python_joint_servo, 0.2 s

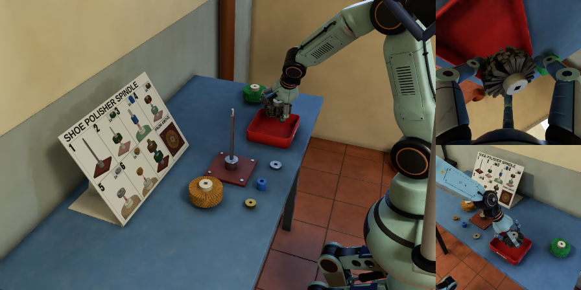R joints 18 6 119 -34 25 66, 430 -213 107, 28 -39 -88, 51 -71 48, 94, tips 0 -54 147, 49 28 147, -47 26 147. Torso joints 155. Camera 56 994 815, 37 -73 -58, -89 -46 0
arm.servo_j([0.310, 0.104, 2.077, -0.587, 0.429, 1.149])
arm.gripper.move(0.094)
arm.move_thumb(0.000, -0.054, 0.147)
arm.move_index(0.049, 0.028, 0.147)
arm.move_middle(-0.047, 0.026, 0.147)
torso.move(0.155)

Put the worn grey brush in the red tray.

arm.servo_j([0.309, 0.105, 2.077, -0.586, 0.432, 1.153])
arm.gripper.move(0.079)
arm.move_thumb(0.000, -0.038, 0.145)
arm.move_index(0.026, 0.017, 0.144)
arm.move_middle(-0.024, 0.014, 0.143)
